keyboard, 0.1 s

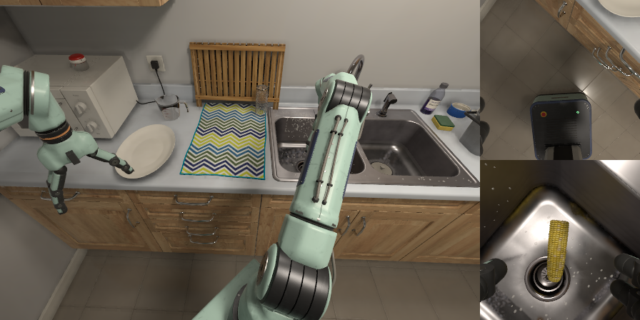R 376 681 744, 14 98 -14, -81 4 -58, 114, tips 0 -69 177, 15 68 178, -15 68 178. L -401 488 380, 0 100 0, 73 0 68, 152, tips 0 92 177, 15 -91 178, -15 -91 178. Camera 892, 0 71 70, 100 0 0

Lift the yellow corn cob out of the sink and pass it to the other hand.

R> d4 f19 e1
